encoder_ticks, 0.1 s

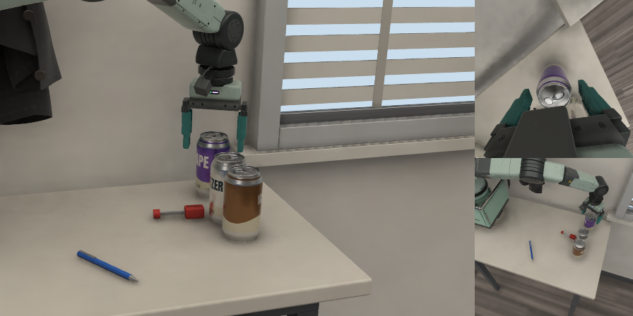R joints 4 72 37 59 -42 61 -32, 619 111 1007, 0 0 -100, 91 -42 0, 94. Camera 120 -1267 1476, 35 88 -32, 93 -36 5
2090,2868,2474,2721,1575,2738,1686,94

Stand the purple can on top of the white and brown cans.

2082,2899,2461,2709,1570,2714,1685,94
